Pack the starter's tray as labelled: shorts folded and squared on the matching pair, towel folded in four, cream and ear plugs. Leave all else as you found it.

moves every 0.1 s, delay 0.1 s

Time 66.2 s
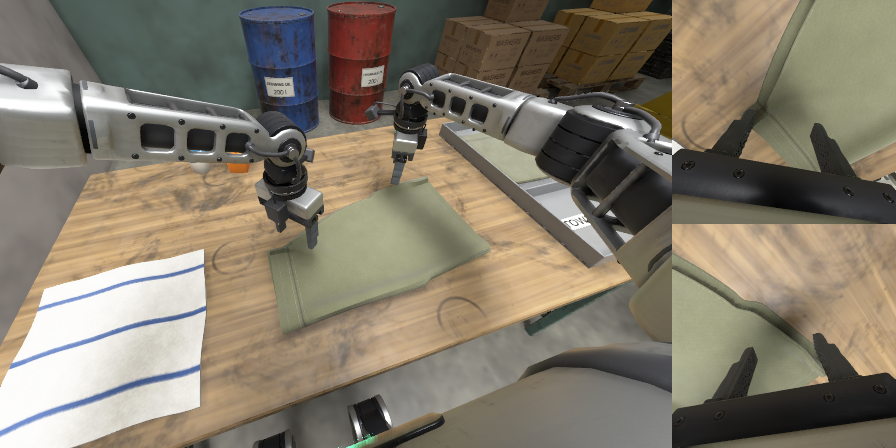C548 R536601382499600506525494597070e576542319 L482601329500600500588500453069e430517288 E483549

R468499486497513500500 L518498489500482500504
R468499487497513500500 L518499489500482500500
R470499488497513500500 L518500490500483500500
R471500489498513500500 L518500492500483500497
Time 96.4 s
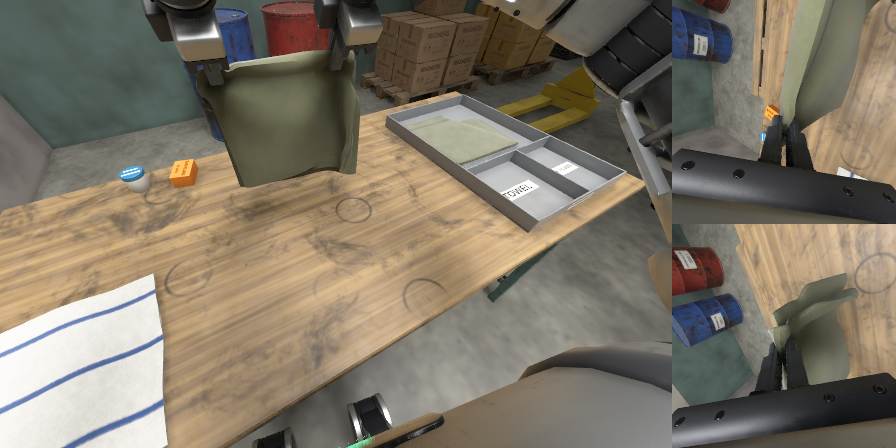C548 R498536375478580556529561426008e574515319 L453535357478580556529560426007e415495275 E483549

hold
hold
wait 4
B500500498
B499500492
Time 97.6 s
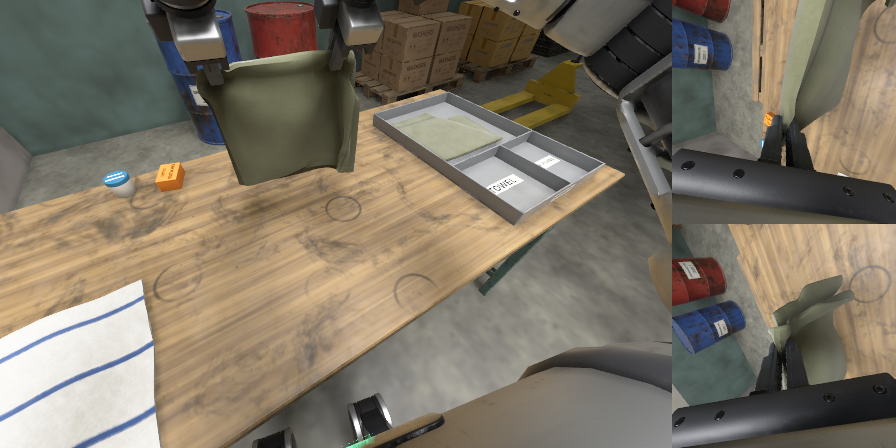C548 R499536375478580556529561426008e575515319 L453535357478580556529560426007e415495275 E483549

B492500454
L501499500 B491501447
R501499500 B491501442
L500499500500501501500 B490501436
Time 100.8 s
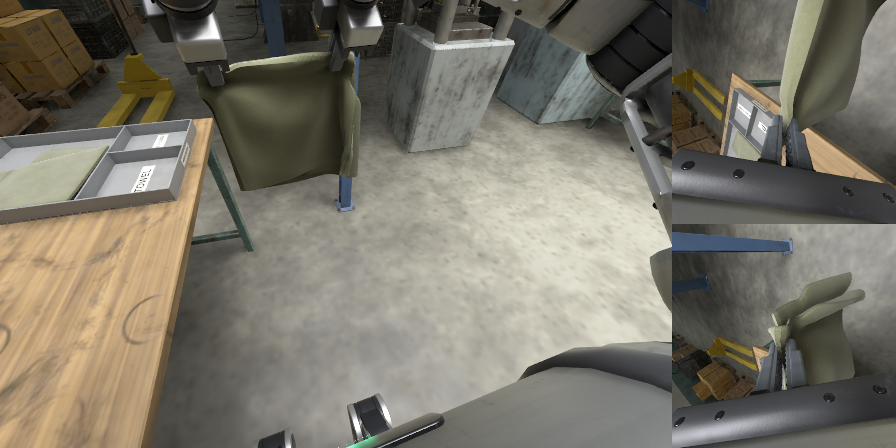C548 R499536375478579557529561426007e575514319 L453536358478580556528560425006e415495275 E483549

B539500500
B544500500
B549500501
B554500501
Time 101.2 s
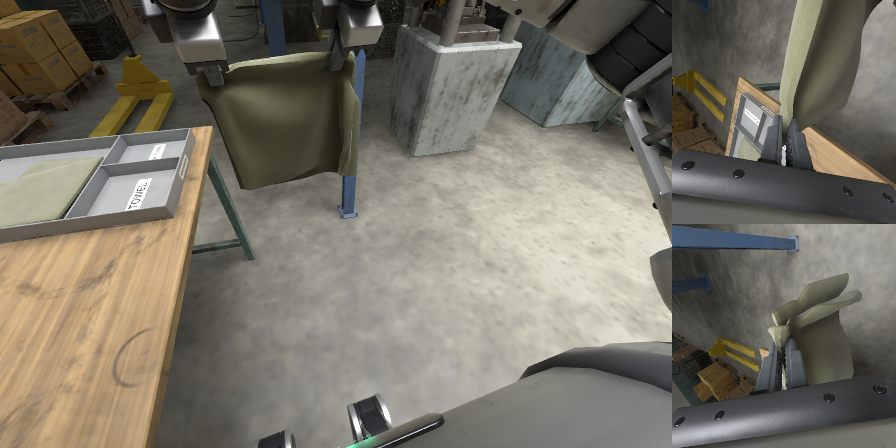C548 R498536375478579557529561426007e575514319 L453536357478580556528560425006e415495275 E483549

B559500500
B562500500
B565500501
B568500501
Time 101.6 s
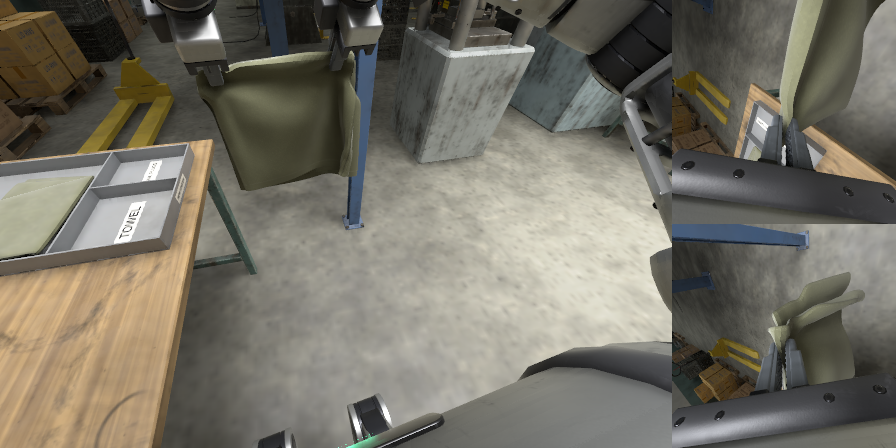C548 R498536375478580556529561426007e575514319 L453536357478580556528560425006e415495275 E483549

B570500500
B571500500
B572500501
B572500501
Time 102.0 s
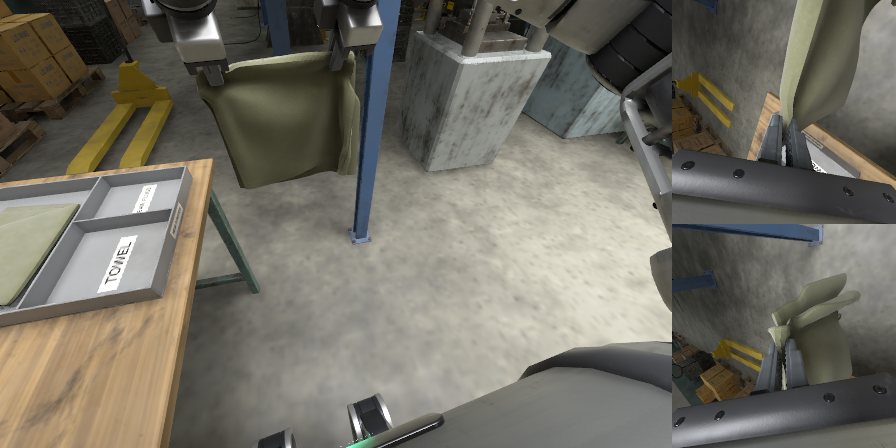C548 R498536375478580556529561426007e575514319 L453536357478580556528560425006e415495275 E483549

B572500501
B571500500
B569500500
B566501501
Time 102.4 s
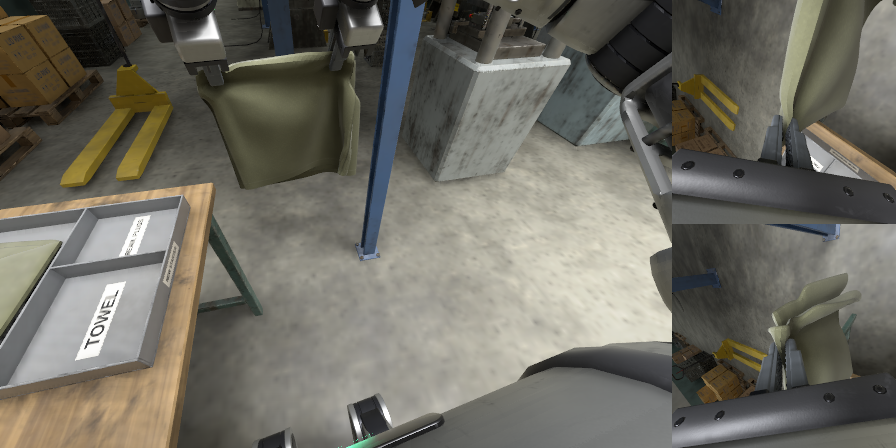C548 R499536375478580556529561426007e575514319 L453536357478580556528560425006e415495275 E483549

B563501501
B560500500
B556499500
B551500501
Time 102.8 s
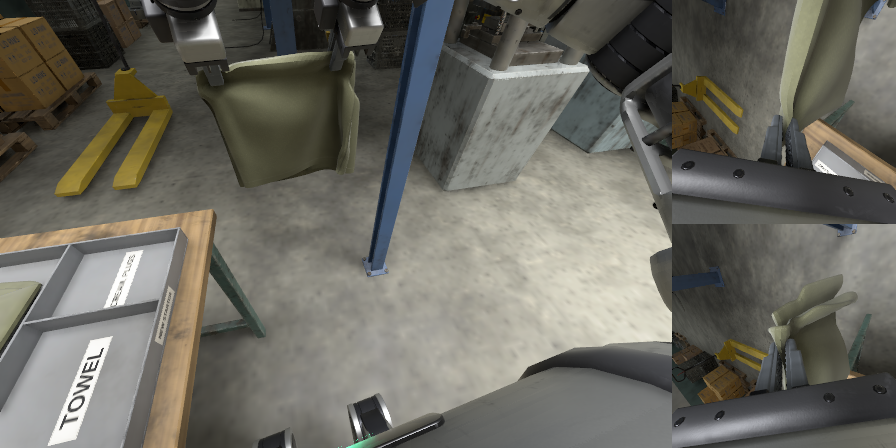C549 R499536375478580556529561426007e575514319 L453536357478580556528560425006e415495274 E483549

B546500501
B541500500
B535500500
B529500500
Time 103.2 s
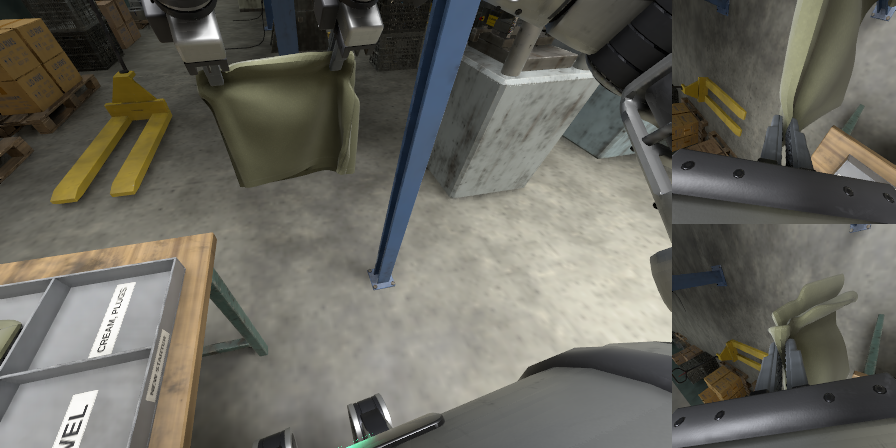C549 R499536375478580556529560426007e575514319 L453536357478580556528560425006e415495274 E483549

B523500500
B516500500
B509500500
hold
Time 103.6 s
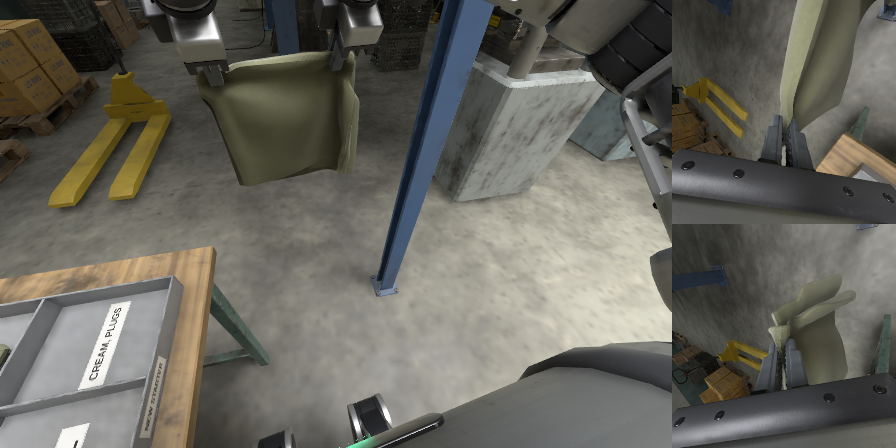C549 R499536375478580556529560426007e575514319 L453536357478580556528560425006e415495274 E483549

hold
hold
hold
hold
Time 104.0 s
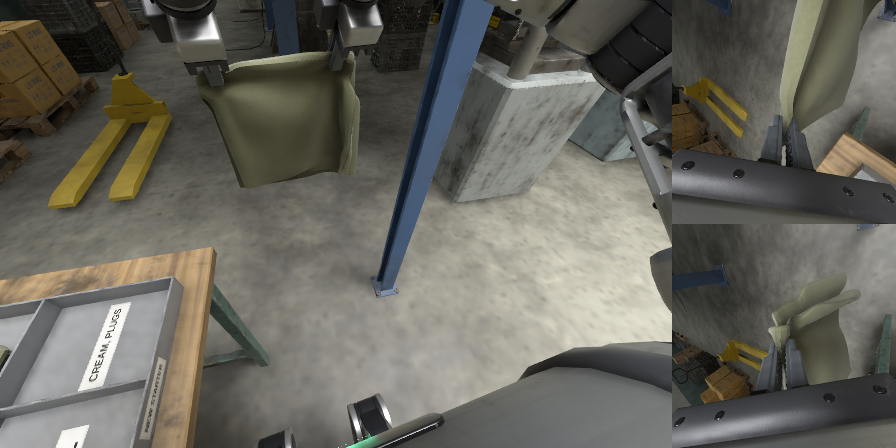C548 R498536375478580556529561426007e575514319 L453536357478580556528560425006e415495275 E483549

hold
hold
hold
hold
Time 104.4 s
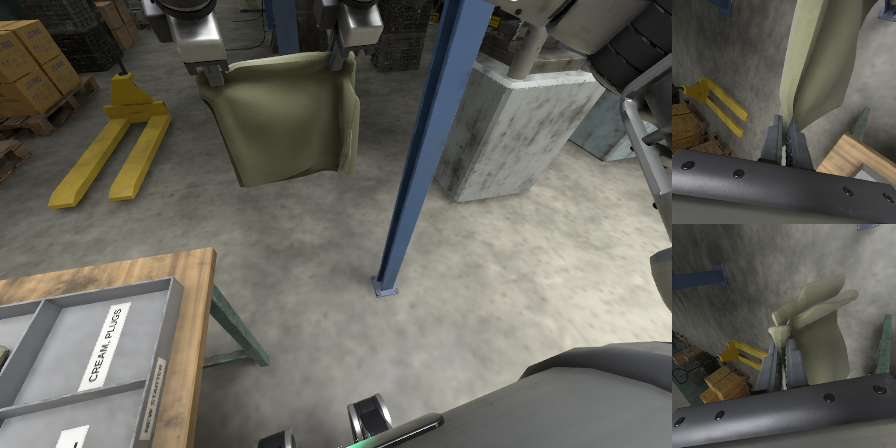C548 R498536375478580556529561426007e575514319 L453536357478580556528560425006e415495275 E483549

hold
hold
hold
hold
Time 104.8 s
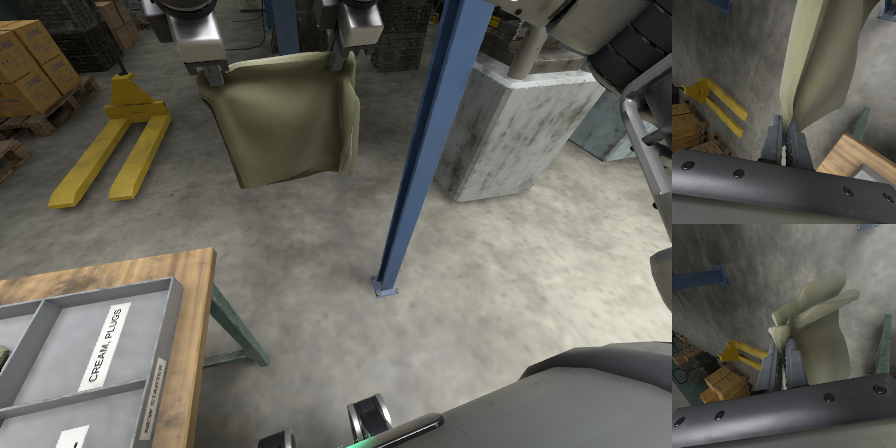C548 R498536375478580556529561426007e575514319 L453536357478580556528560425006e415495275 E483549

hold
hold
hold
hold
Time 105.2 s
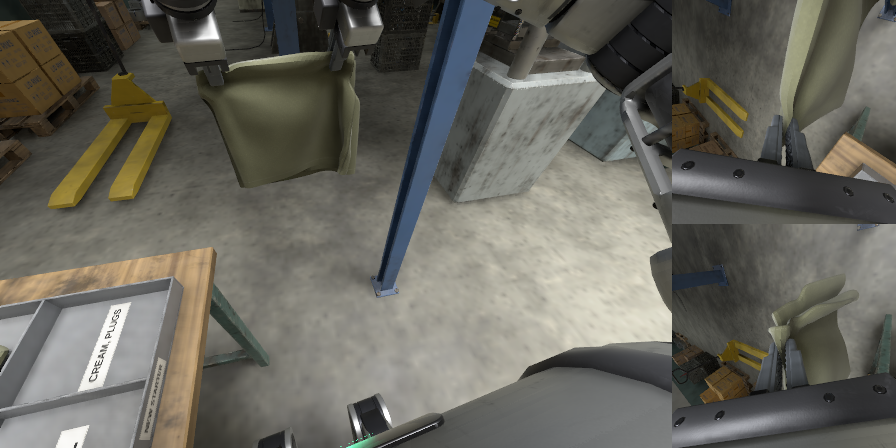C548 R498536375478580556529561426007e575514319 L453536357478580556528560425006e415495275 E483549

hold
hold
hold
hold
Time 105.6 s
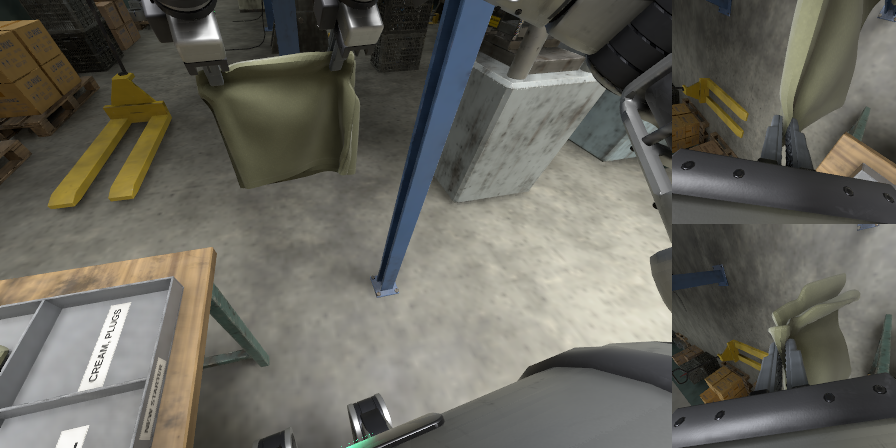C548 R498536375478580556529561426007e575514319 L453536357478580556528560425006e415495275 E483549

hold
hold
hold
hold
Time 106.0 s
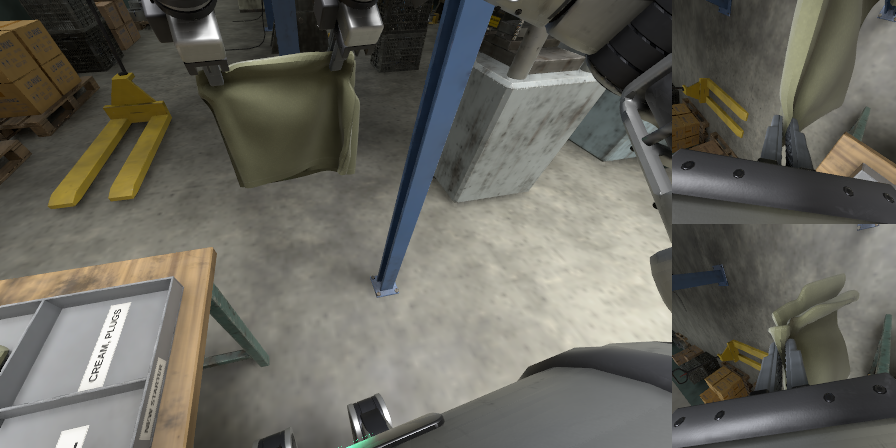C548 R498536375478580556529561426007e575514319 L453536357478580556528560425006e415495275 E483549

hold
hold
hold
hold
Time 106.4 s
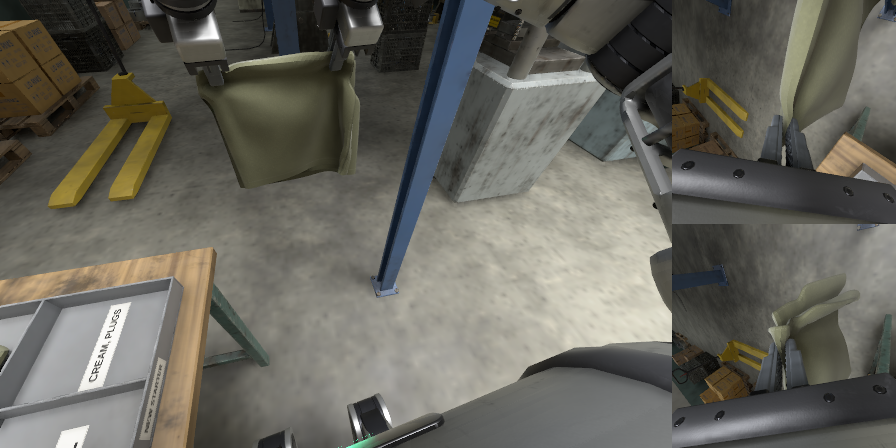C548 R498536375478580556529561426007e575514319 L453536357478580556528560425006e415495275 E483549

hold
hold
hold
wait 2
B499500502
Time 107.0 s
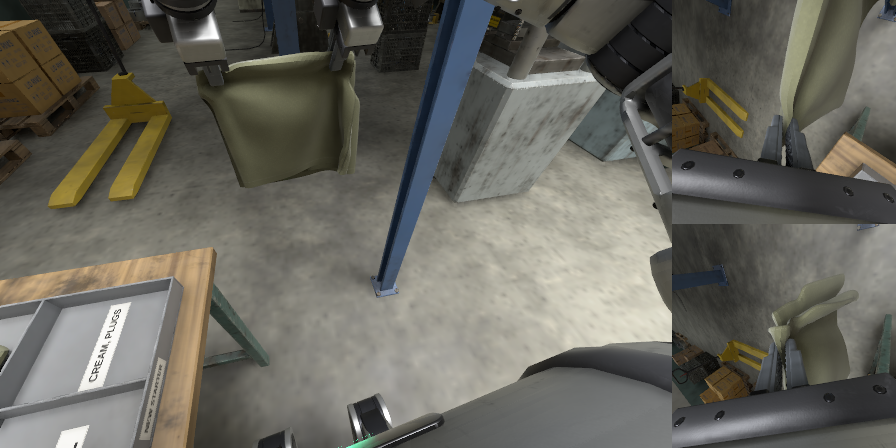C548 R498536375478580556529561426007e575514319 L453536357478580556528560425006e415495275 E483549

B497500511
B494500525
R498499499 B491500540
L498499499 B488499553
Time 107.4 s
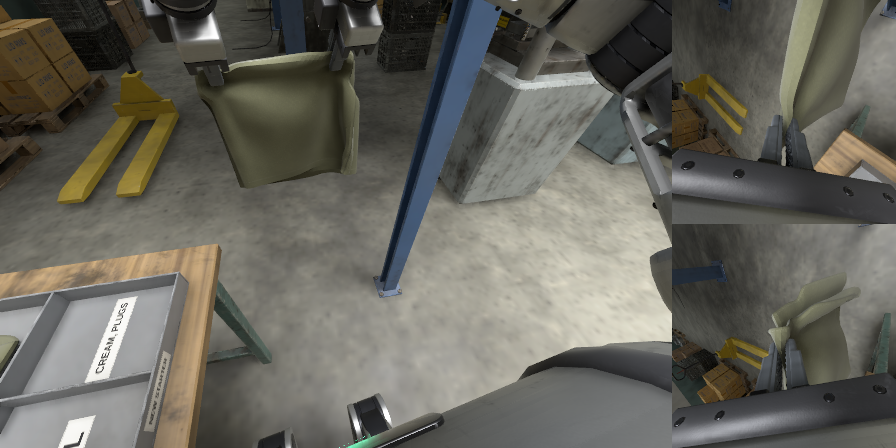C548 R498536375478580556529561426007e573514319 L453536357478580556528560425006e414495272 E483549

B486499562
B484499568
R499499499 L499500499 B484499571
B484499571
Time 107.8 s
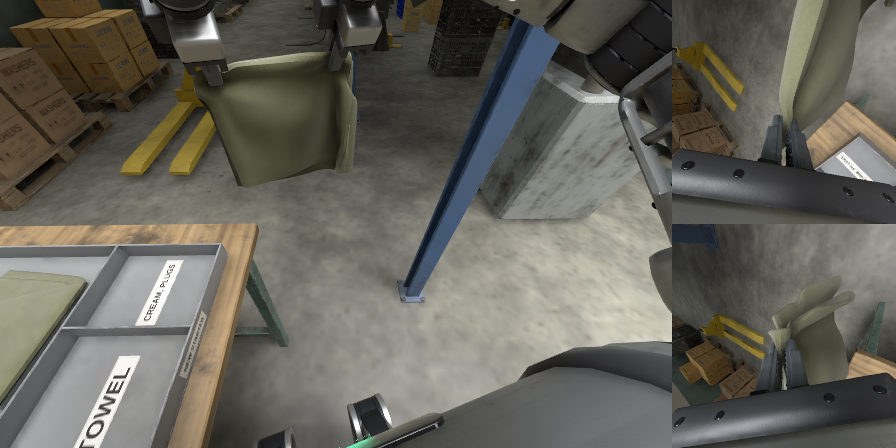C548 R498536375478580556529561426007e572514320 L453536357478580556528560425006e413496271 E483549

B485499568
R501500500 B486499561
B488499551
R502500500 L502499500 B491500538
